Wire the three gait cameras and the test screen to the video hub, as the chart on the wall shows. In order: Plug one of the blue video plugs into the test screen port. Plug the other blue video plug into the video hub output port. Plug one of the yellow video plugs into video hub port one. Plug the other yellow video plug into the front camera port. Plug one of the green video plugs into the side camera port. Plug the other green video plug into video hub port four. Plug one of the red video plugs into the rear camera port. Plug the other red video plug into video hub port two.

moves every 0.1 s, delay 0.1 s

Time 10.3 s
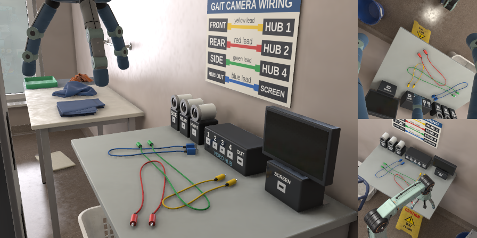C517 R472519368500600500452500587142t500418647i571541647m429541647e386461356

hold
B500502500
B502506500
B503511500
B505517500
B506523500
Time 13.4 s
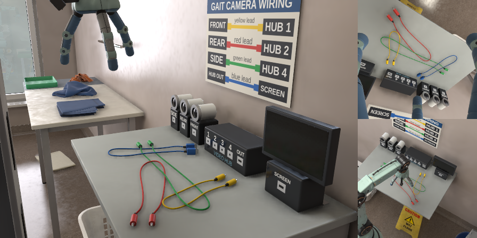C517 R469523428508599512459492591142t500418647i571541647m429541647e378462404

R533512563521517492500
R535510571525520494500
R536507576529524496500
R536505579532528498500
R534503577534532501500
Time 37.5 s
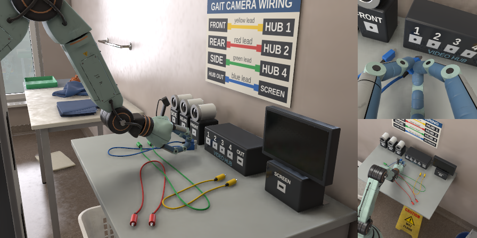C517 R511593492576541550539533414003t500487646i502501642m489507645e428491436

R500499498508500501500
R500500499505500500500
hold
hold
hold
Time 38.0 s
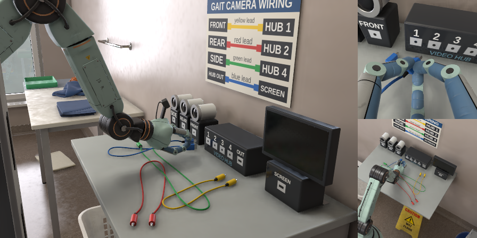C517 R511592492576537554539540417003t500487646i502501642m489507645e429492436

R501500498499501501500
R502499496498501501500
R503497492496502502500
R505496487494504503500
R507494483492506504500
R509494479490507506500
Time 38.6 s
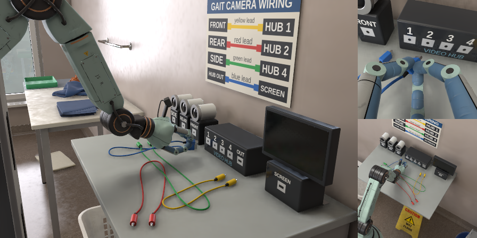C517 R513591487577543547534535413003t500487646i502501642m489507645e427489433

R510493478491507508500
R511494476492507509500t500508496m506490495
R513493475493507510500
R513493476495506511500
R514495476497505511500
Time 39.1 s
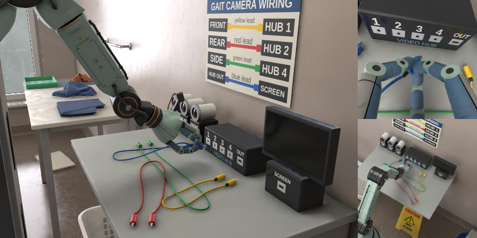C517 R519588474574561530518525405003t500487646i501501642m489507646e424483428

R514497476498503511500
R514498477500502511500
R514499477501503510500
R513499477502502510500
R514499477505501510500
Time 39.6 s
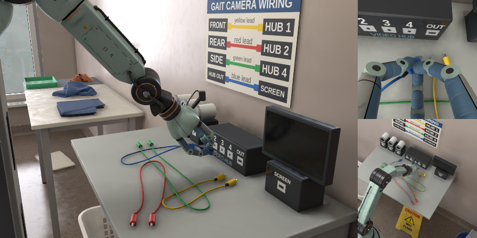C517 R526587462561575525507526404003t500487646i501501642m489507646e427484422

R514500477507499510500
R516500476508499509500
R516500476509498508500
R515501476511497508500
R515501476513497506500
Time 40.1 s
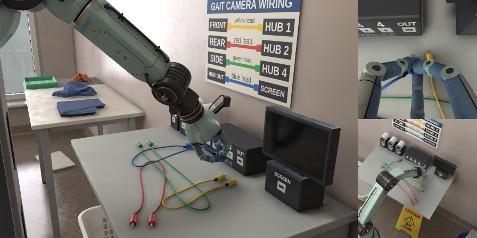C517 R534587450547580537503540409003t500487646i501501642m489507646e435489413

R515500477513497504500
R515500478513496502500
R515501479514496501500
R514503480514496500500
R513505481514496498500
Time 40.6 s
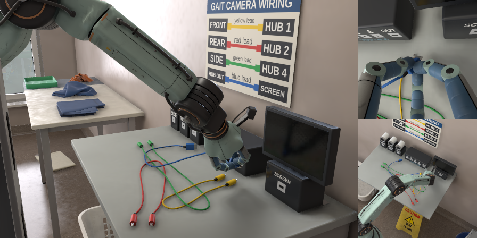C517 R542587438539571559506562422003t500487646i501501642m489507646e445498402

R513506483514496497500
R512506484513496496500
R512506483513496495500
R511506484513496494500
R511506485512497493500
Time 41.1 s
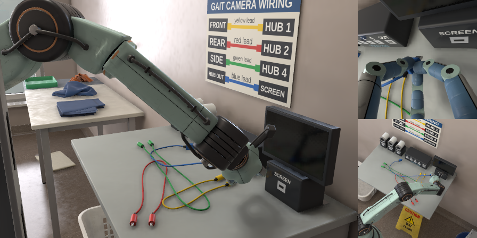C517 R548590430537552577516578440003t500487646i501501642m489507646e454512392

R511506486512497492500
R510507487511497492500
R509507487511497491500
R508507488511497490500
R507506489510497489500
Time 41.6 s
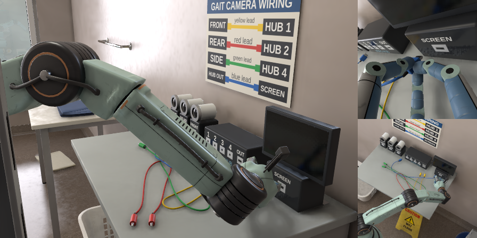C517 R554593423538529588532585459003t500487646i501501642m489507646e459529384

R508506492507498491500
R511507496
R511508499
R508506501
R505503501
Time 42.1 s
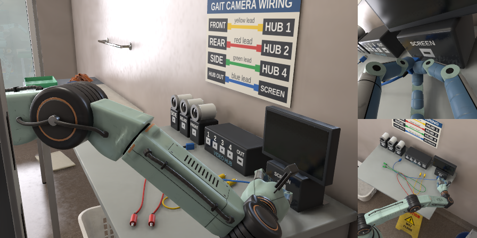C517 R559596420538518591541585466003t500487646i501501642m489507646e462542381

hold
hold
R500500500m505490495
hold
hold
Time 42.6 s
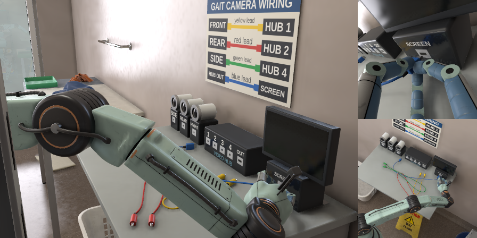C517 R560596420538518591541585466003t500487646i501501642m488507645e462543382

hold
hold
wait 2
R501500500500500499500
hold
R502501501501500500500
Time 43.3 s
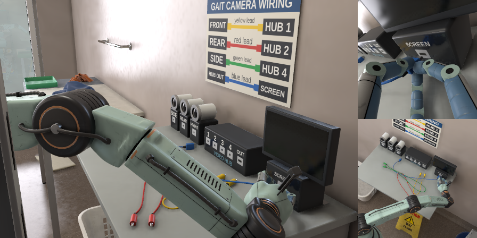C517 R560596420538517591542584466003t500487646i501501642m488507645e462544382

R503501501501500499500
R503502501501499499500
R502503500
R502503500
R502500500501500499500
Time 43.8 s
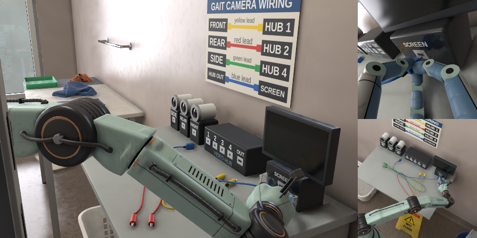C517 R561597421538516591542585468003t500487646i501501642m488506645e462548381

hold
hold
hold
hold
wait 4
R501500501500499500500
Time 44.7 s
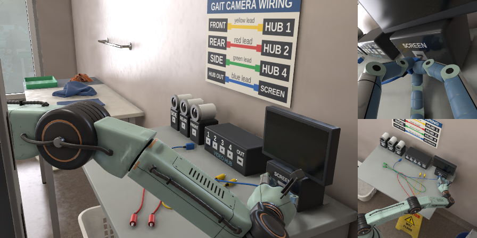C517 R562597421538515591543585468003t500487646i501501642m488506645e462549381

R501501501500498500500
R501501501500498499500
hold
R501500501
R502499501
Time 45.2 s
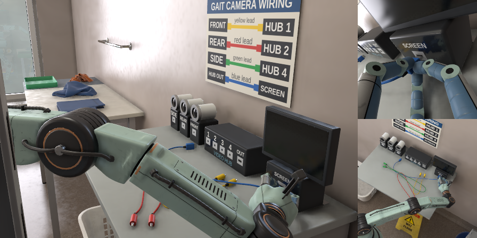C517 R562597421536515592545584469003t500487646i501501642m488506645e463552381

R502500501
R502500501
R502500501
R502500501
hold
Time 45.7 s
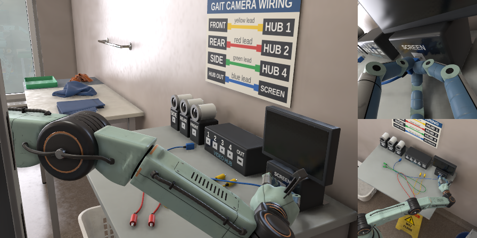C517 R563597421536514592545584469003t500487646i501501642m488506645e463554381

R501500501501500500500m507492495
hold
R501501501500500500500
hold
Rt500509496i497498498m509490494
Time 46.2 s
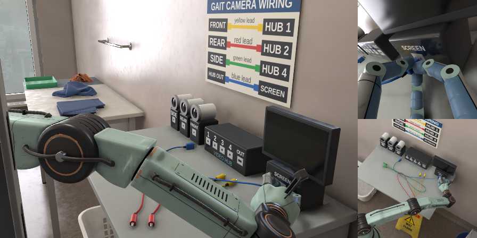C517 R563597421536514592545584470003t500487646i501501642m488506645e463555381

R500500501t500513493i492496494m514488490
R500500502501500501500i492495494m515488490
R501501502503500501500t500514493i493496495m515487490
R501502501503501501500
R501502501503501501500
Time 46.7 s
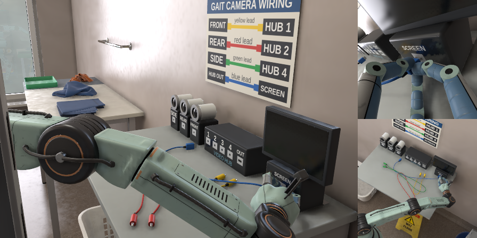C517 R563597422536512593544585472002t500487646i499500640m488506645e463556381

R501501502
hold
hold
R501501502501500501500
hold
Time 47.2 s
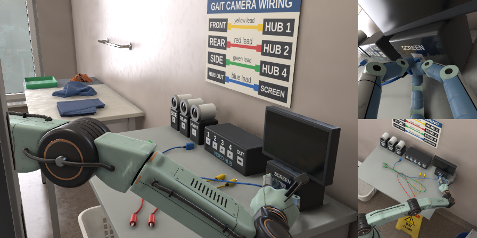C517 R563597421536510593543587474002t500487646i499500640m489506645e463557381

R501501502502500501500
R501501502503501501500
R501502502503501501500
R501502503503500501500
R502502503502500501500
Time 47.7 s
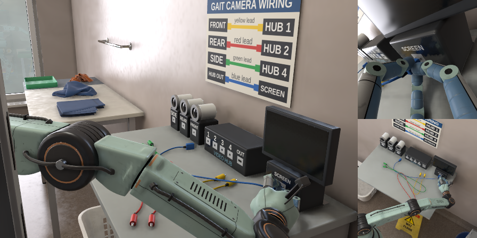C517 R563597421536507593541589477002t500487646i499499640m489506645e463559381

hold
R502502503
R503502503
hold
hold
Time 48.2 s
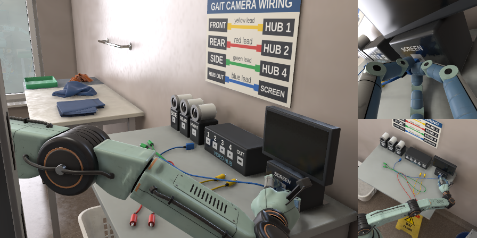C517 R563598421536507593540589478002t500487646i499499640m488506645e462560381

Rm515489490
R502501503500500500500
R502501503499500501500
R502502504
R502502504498500501500
R502502504496500502500
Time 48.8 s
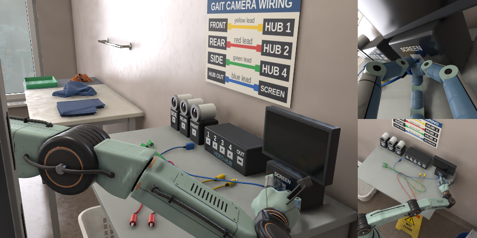C517 R564598421536509593539589477002t500487646i499499640m489506645e462560381

R502502503496500503500
R502501503497500503500m513488491
R501502503497500502500
R501502504497500502500
hold
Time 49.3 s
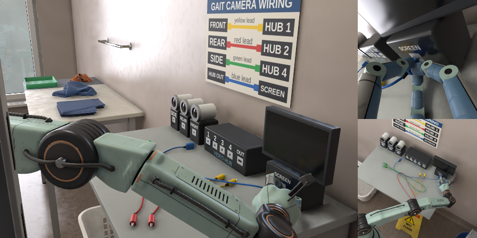C517 R564598421535515592535589472002t500487646i499499640m489507645e463556381

R501502504498500501500
Rm513486490
hold
hold
R502502503
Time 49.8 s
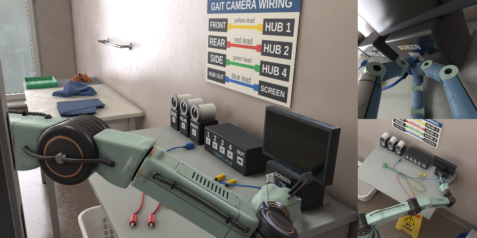C517 R563598421535517592534589470002t500487646i499499640m489507646e463555381

Rt500518489i489494491m519483485
R501502504t500519489i487493490m520482484
Rt500519489
R501502504500500501500
R501502505
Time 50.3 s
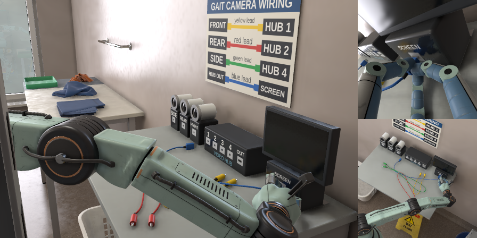C517 R564598421535517592534589470002t500488645i498499640m489507645e463556381

R502502506499500501500
hold
R503501505m522486484
R502501503i489494491m521487484
R502501503t500499501i508504506m500498500
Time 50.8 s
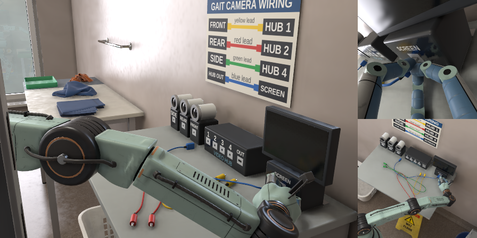C517 R564599423535518592533589470001t500489645i497499639m491507645e463557382

R502502503t500506497i500500501m509492494
Rt500509495i496497498m512490492
R501501502500500501500t500498501i511507506m499497501
Rt500503499i504502503m503495498
Ri503502503
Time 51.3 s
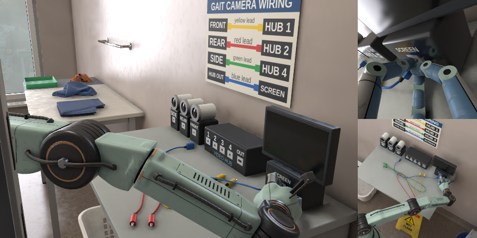C517 R565599423535518592533590470001t500487646i500500641m491508646e463558382

Rt500505498i499500500m504494497
Rt500505498i498500500m504494497
Rt500503498i500501500m503495497
Rt500497499i508506502m496499499
R500500500499500500500t500489501i518511504m488503501
R499500498t500487501i520512504m486505502
R500501496499500500500i522513505m487506502
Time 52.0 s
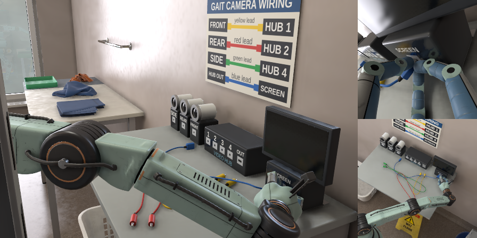C517 R564599423535519592533589469012t500481646i505504642m486508645e463557382

R500502495498500500500i524512505m489507501
R501503495498500500500t500499500i524512505m491507501
R501503495498500500500i524511505m492508501
R501504496497500500500i524510505m494508501
R501503496497499499500i524509505
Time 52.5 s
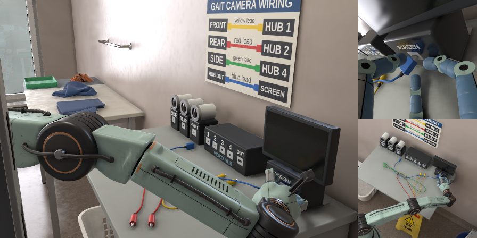C517 R563598420535523591532588466033t500474647i517512644m476510646e463552381

R500502496497499499500i523508504m497508501
R500502497496499499500
R500500496496499498500i520506504m499507500
R501499495496499498500
R502498494495499498500i516505504m500504500
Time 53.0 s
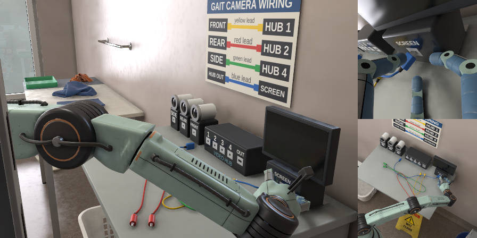C517 R562598418535528589533586460041t500474647i526515646m475516647e462548381

R502496495494499498500i514504503m500503500
R501496496494500499500i512503503m500501501
R501496497495500499500i511502502m502497500
R501497498496500499500i508501502m502495500
R501497499i507500501
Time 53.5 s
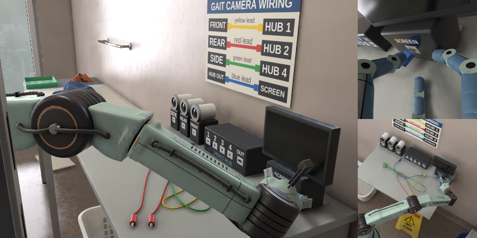C517 R563597416535536586535581452044t500474647i529517648m476517647e462542381

R501498499i505499501
R501499500499499499500i503499501m501499500
Ri501498500
R501500500500500500500i500498500
Ri499497500
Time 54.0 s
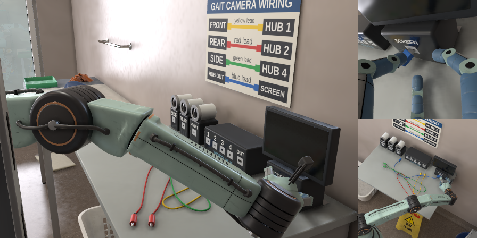C517 R563596416535537586535580451041t500474647i529516649m477513647e462542381

Ri498497500
R500499500499500500500i497498499
R499499500498501501500i496499499
R498498500496502502500i495500498
R497496500493503503500
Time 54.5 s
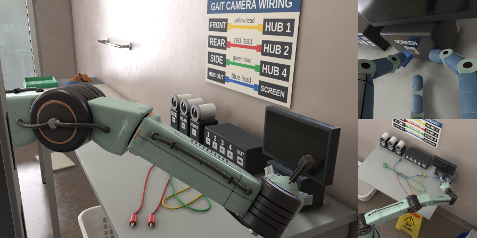C517 R563596416536539585534579449038t500474647i526513648m477513647e461539382

R496493500489504503500
R495491501485506503500
R495490502482506503500
R496491503481506502500
R497492503481505499500
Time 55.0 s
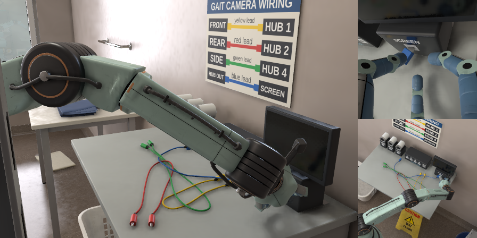C517 R561592416541560569525565428037t500474647i523513646m477513647e456518389

R496491504481504498500
R496492504481504497500
R496494505482504496500
R496495505482503494500
R496496504481502493500
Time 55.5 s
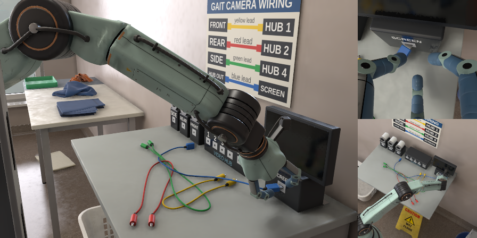C517 R559589417550576542521536409036t500474647i523513646m477513647e448503399

R497497504482501493500
R497499505483501492500
R497500506483500491500
R497501507484499490500
R497502508485498489500
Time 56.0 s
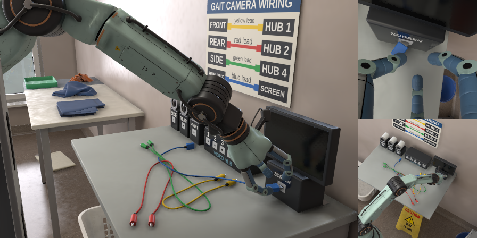C517 R558588419563576517524502403036t500474647i523513646m477513647e443496407

R497503507485496488500
R497503507486495487500
R498502508488495487500
R498503510489493486500
R499505509491492486500
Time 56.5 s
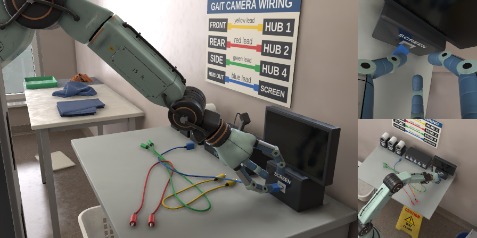C517 R557589423579562505528471408036t500474647i523513646m477513647e441495412

R500506509493492487500
R500505508495493489500
R500504506496494492500
R500503504498496494500
R501502502
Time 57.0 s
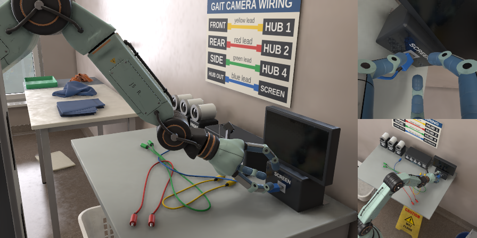C517 R557591427588546510532456416036t500474647i523513646m477513647e443498414

R500501501500499499500
R500500500
hold
hold
hold
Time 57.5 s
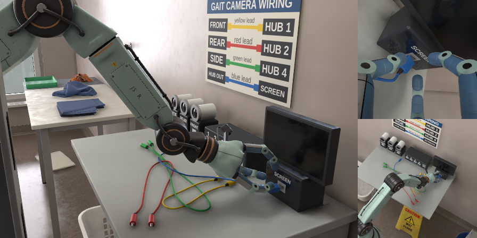C517 R557591428589544511533455417036t500474647i523513646m478513647e444498414

Rt500501500m501499500
R501501500t500504498i495497498m506496497
R501503500t500501500i499500500m501499500
R501505500500501500500t500504499i494497498m506497498
R501506501t500508497i490494496m510494496
R501507501500501501500t500499501i501500501m498501501
R502507500
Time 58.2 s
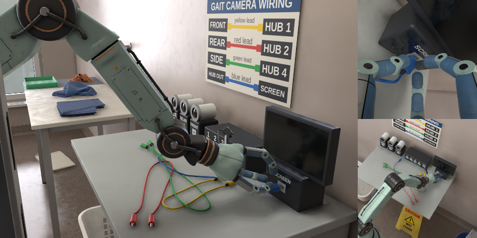C517 R558594428589544510532455416019t500481644i515509644m486508644e445500414

R502507500500501501500
R502506500i503502501
R502505501
R501504501500501500500
R500503501
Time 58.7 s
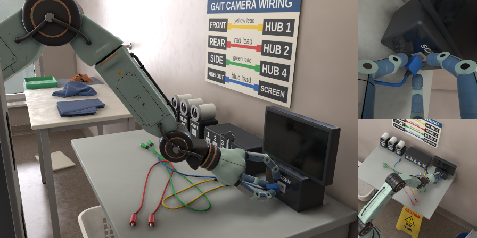C517 R559597428589545509531456416033t500476647i521512646m479512647e446503415

hold
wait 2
Rt500506500i496498500m504497500
hold
Rt500506500i496498500m505497500
Rt500504500i496497500m502499500
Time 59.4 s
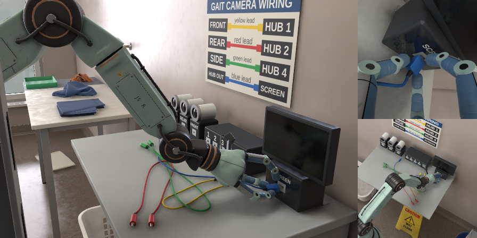C517 R559597428589545509531456416025t500480647i518511647m481510647e447503415

Rt500507497i492495497m509495496
Rt500514494i485491492m518490491
Rt500517492i482490490m521487488
Rt500514493i489494493m518488490
Rt500512495i496498498m515488492
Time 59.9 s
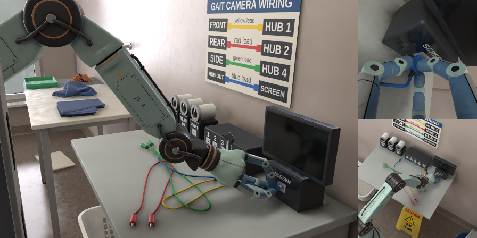C517 R558597428589545509531456416011t500485646i505503641m486512646e446503415

Rt500508497i500500501m510490495
Rt500506498i503502502m507492496
R501500499500499500500m507492496
R501500498500496501500t500505498i504502502m506492497
R502499497500492501500t500504498i504502502m505493498
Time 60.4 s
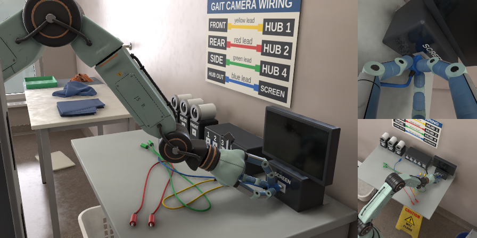C517 R558597428589546510532456416013t500484647i507504643m485512647e447503414

R502499495499488501500i504502502m504494498
R502499494499485502500t500503499i503502502m504495498
R504499493500483502500i503502501m503495498
R503500494500485502500
R502501496500490502500m503496499
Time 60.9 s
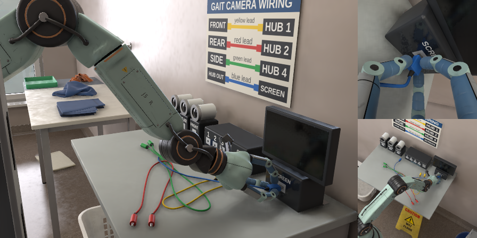C517 R559596426582548530552456427018t500482647i512507645m484511647e448503406

R501501499500494501500
R501501499m504496498
Ri499499500
hold
hold
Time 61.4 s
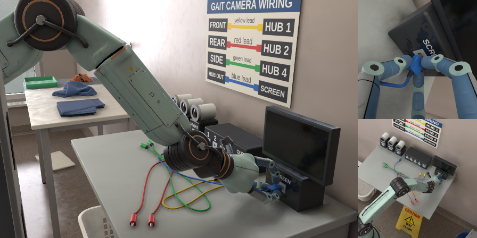C517 R559597425579549536558457431019t500482647i513507645m484511647e449504404

Rt500510496i493496497m510492495
R501500500500500501500t500517491i484491490m520486488
Rt500525486i477487483m528481480
R502499501500500501500t500525486m528479479
Rt500524486m527479479
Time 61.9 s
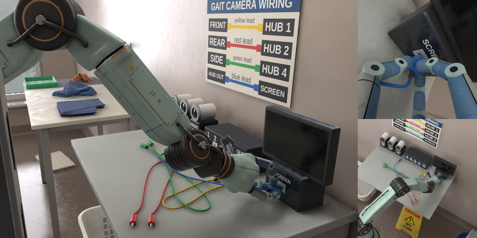C517 R559596425579550536559457431010t500485646i505503641m487513646e449504404

R502501501
R503501501
R504501502
R505502503
R505502503
